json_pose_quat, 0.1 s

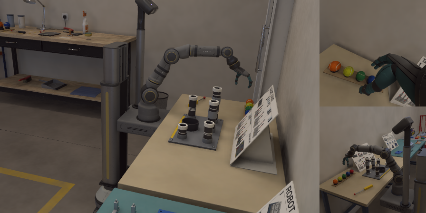R 590 133 188, 5 23 -97, 96 -27 -2, 64, tips 13 1 105, 18 78 105, 3 78 106. Base. Camera 585 -1716 701, -24 90 -36, 96 28 5
{"arm": {"position": [0.590, 0.133, 0.188], "rotation": [0.077, -0.791, -0.601, -0.088], "gripper": 0.064, "thumb": [0.013, 0.001, 0.105], "index": [0.018, 0.078, 0.105], "middle": [0.003, 0.078, 0.106]}, "base": [0.000, 0.000, 0.000]}

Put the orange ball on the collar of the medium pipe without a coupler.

{"arm": {"position": [0.619, 0.184, 0.161], "rotation": [0.085, -0.780, -0.612, -0.100]}}
